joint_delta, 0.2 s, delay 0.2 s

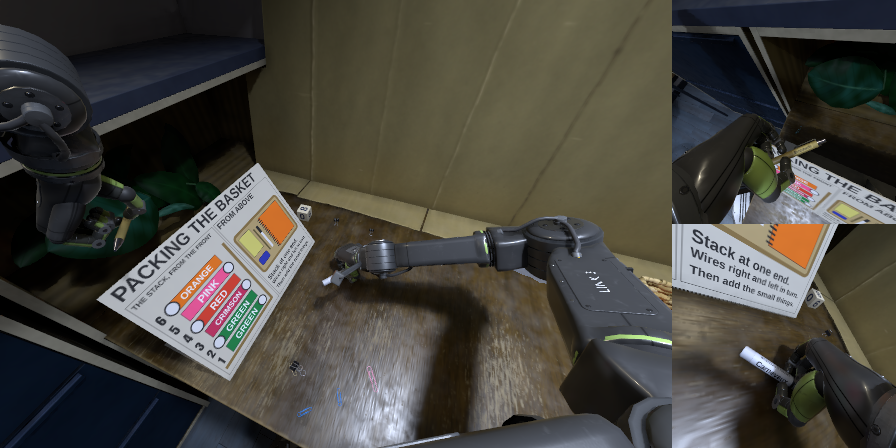R joints 71 38 -105 103 -149 47 -112, 482 -94 735, 0 0 -100, 92 40 0, 3, tips 18 33 106, 19 59 107, 6 44 64, -10 41 57, -21 41 52. L joints 135 52 -114 118 -78 106 -7, 406 274 1080, 34 -20 -92, 28 -91 30, 0, tips 18 -35 106, 19 -55 108, 6 -45 66, -10 -42 59, -21 -40 53. Torso joints 379. Base. Head -8 46. Camera 102 -11 1349, 69 -10 -72, -14 -99 0

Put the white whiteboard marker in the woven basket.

R566526509560583553481497t500504498i501494498m500501498r499501499l500500500 L494345460487562461726500t500497499i501503498m500500499r500500500l500500500 T502 B500500500 E501500
